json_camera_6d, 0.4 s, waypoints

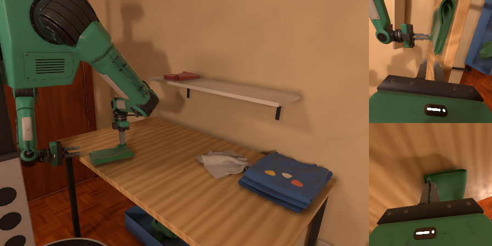R -338 104 1338, 2 98 18, 58 14 -81, 4. L -542 140 1247, 81 -9 57, -9 96 28, 19. Base. Camera 584, 4 -95 -32
{"right": {"position": [-0.338, 0.104, 1.338], "rotation": [0.817, -0.116, 0.566, 0.577, 0.136, -0.805], "gripper": 0.004}, "left": {"position": [-0.542, 0.140, 1.247], "rotation": [0.575, 0.282, -0.768, -0.091, 0.955, 0.282], "gripper": 0.019}, "base": [0.000, 0.000, 0.000]}

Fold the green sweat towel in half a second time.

{"right": {"position": [-0.342, 0.114, 1.345], "rotation": [0.818, -0.117, 0.564, 0.575, 0.135, -0.807], "gripper": 0.001}, "left": {"position": [-0.543, 0.140, 1.246], "rotation": [0.575, 0.280, -0.769, -0.090, 0.956, 0.281], "gripper": 0.019}, "base": [0.001, 0.000, 0.000]}
